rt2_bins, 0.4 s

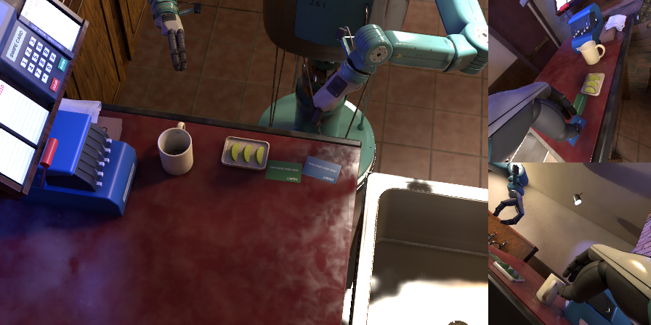R 405 -351 108, 77 31 -56, 53 16 83, 18, tips 15 30 124, 21 63 126, 4 63 125. L 509 13 140, -11 -5 -99, -81 58 6, 18, tips 15 -30 124, 21 -62 125, 4 -63 125. Camera 1523 4 1612, -50 -9 -86, -17 99 0

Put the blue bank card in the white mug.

0 132 150 109 136 93 143 211 128 126 128 128 130 128 128 129 129 141 136 113 125 131 105 251 129 121 127 128 131 127 128 130 127
